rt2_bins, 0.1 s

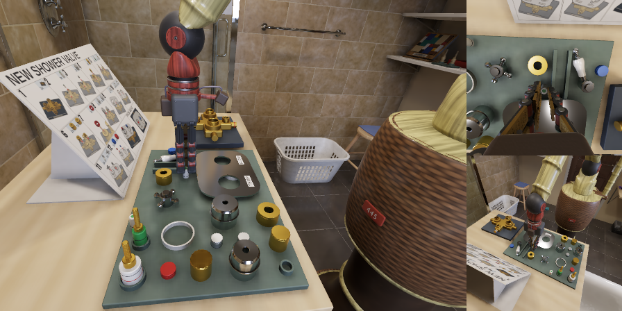R 613 -183 55, 0 0 -100, 0 -100 0, 13. Camera 631 310 372, -23 -83 -51, -97 22 8

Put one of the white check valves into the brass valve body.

0 128 128 132 128 128 128 238
